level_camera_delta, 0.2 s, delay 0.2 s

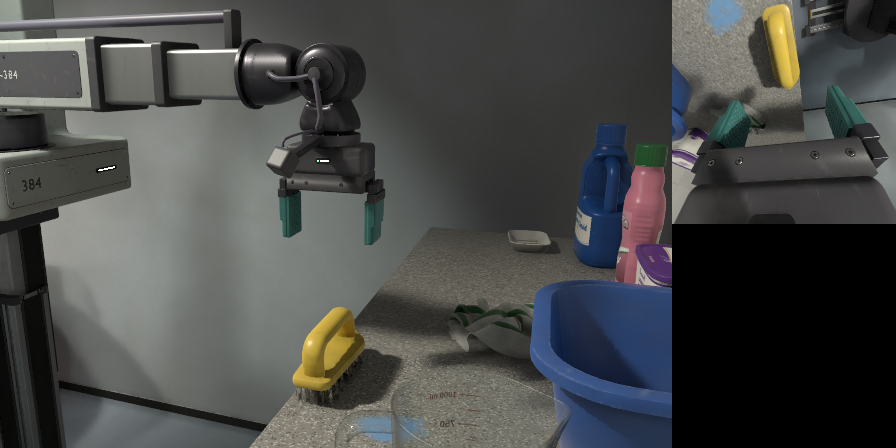R -5 181 706, 0 100 0, -94 0 34, 94. Base. Camera 381, 0 24 97, 100 0 0

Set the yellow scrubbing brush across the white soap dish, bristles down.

R500548500
